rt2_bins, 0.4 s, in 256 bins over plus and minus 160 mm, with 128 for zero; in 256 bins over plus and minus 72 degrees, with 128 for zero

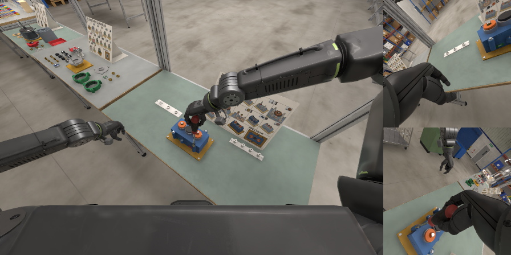R 418 -12 1145, 0 -2 -100, 30 95 -2, 23, tips 12 21 104, 20 57 105, 5 56 105, -8 34 51, -18 34 46. L 421 324 1042, 0 0 -100, -99 17 0, 10, tips 13 -24 105, 13 -56 106, 5 -37 62, -9 -34 55, -18 -33 50. Base. Head 0 56. Camera 124 2 1551, 56 0 -83, 0 -100 0

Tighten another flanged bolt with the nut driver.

0 129 128 128 128 128 53 229 128 128 128 128 128 128 128 128 128 128 129 126 128 129 126 128 127 128 128 128 128 225 128 128 128 128 128 128 128 128 128 128 128 128 128 128 128 128 128 128 128 128
